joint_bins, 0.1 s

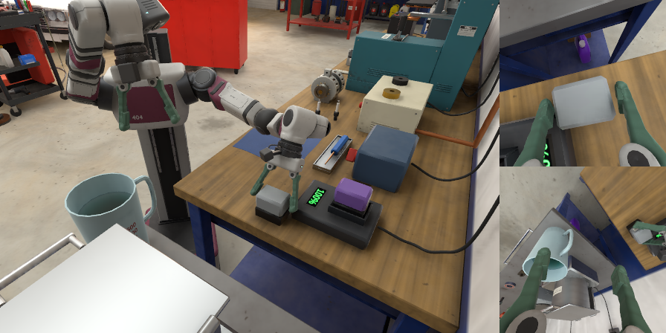R joints 122 6 14 -155 110 -140, 530 57 1155, 31 9 -95, 19 97 16, 100. L joints 59 49 49 -120 99 -51, 595 331 936, 35 -35 -87, -70 -71 0, 100. Torso joints 615. Camera 1132 157 1453, -79 16 -59, 20 98 0

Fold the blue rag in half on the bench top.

129 128 126 128 127 127 255 128 128 128 128 128 128 254 128
